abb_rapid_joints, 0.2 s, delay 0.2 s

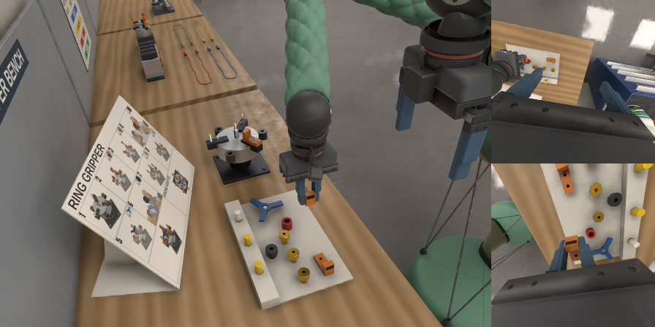R joints 120 15 -119 98 -62 68 -21, 740 81 113, 0 0 -100, 100 2 0, 22. L joints 140 54 -114 109 121 -97 51, 654 302 376, 0 0 -100, 0 100 0, 110. Torso joints 552. Camera 964 657 686, -13 -78 -61, -97 24 -10
T_ROB_R: MoveAbsJ [120.0,15.1,-119.4,98.3,-62.4,67.5,-21.0], vmax, fine, tool0;
T_ROB_R: g_MoveTo 21.6;
T_ROB_L: MoveAbsJ [139.7,53.8,-114.5,108.7,121.2,-97.5,50.8], vmax, fine, tool0;
T_ROB_L: g_MoveTo 110.0;
Set_torso [551.6];

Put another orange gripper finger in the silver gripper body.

T_ROB_R: MoveAbsJ [123.7,22.7,-121.8,100.3,-61.0,69.6,-20.3], vmax, fine, tool0;
T_ROB_R: g_MoveTo 0.0;
T_ROB_L: MoveAbsJ [139.7,53.8,-114.4,108.6,121.3,-97.5,50.7], vmax, fine, tool0;
Set_torso [550.3];
